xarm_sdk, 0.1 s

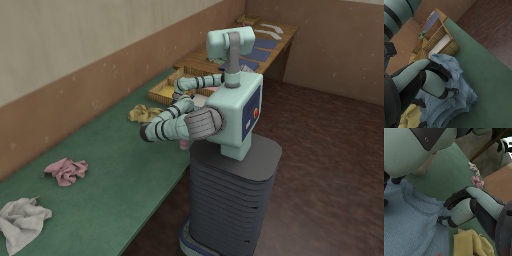R 414 -143 80, 0 -1 -100, 8 100 -1, 27, tips 13 19 104, 17 59 105, 3 59 105. L 307 -175 79, 0 0 -100, -20 98 0, 28, tips 12 -19 105, 18 -60 105, 3 -60 105. Base. Camera -301 994 1016, 37 -71 -60, -88 -48 2
right.set_servo_cartesian([414.0, -142.9, 79.5, -179.6, 0.0, 175.2])
right.set_gripper_position(290)
right.move_thumb(12.7, 19.0, 104.3)
right.move_index(17.2, 58.8, 105.4)
right.move_middle(3.2, 59.4, 105.4)
left.set_servo_cartesian([307.0, -175.0, 78.9, -179.8, 0.2, -168.6])
left.set_gripper_position(294)
left.move_thumb(12.2, -19.5, 104.6)
left.move_index(17.6, -59.8, 105.3)
left.move_middle(3.3, -60.1, 105.0)
base.move(0.0, 0.0, 0.0)

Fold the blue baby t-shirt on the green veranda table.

right.set_servo_cartesian([414.0, -143.3, 77.9, -179.6, 0.0, 175.2])
right.set_gripper_position(292)
right.move_thumb(12.0, 19.0, 104.3)
right.move_index(17.2, 59.0, 105.4)
right.move_middle(3.3, 59.3, 105.1)
left.set_servo_cartesian([307.1, -175.4, 77.4, -179.9, 0.2, -168.5])
left.set_gripper_position(295)
left.move_thumb(12.3, -19.2, 104.6)
left.move_index(17.5, -60.1, 105.5)
left.move_middle(3.3, -59.1, 105.0)
